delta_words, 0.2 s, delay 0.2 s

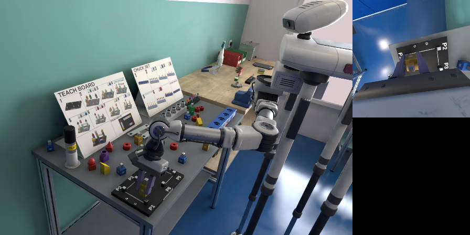R -37 618 630, -14 96 -22, -86 -1 51, 28. Base. Camera 1579, 6 47 88, 99 -12 0

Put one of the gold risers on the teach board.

R right 6 up 4 near 5 tipnear 6 cw 1 tipleft 4 close 27 B500500500
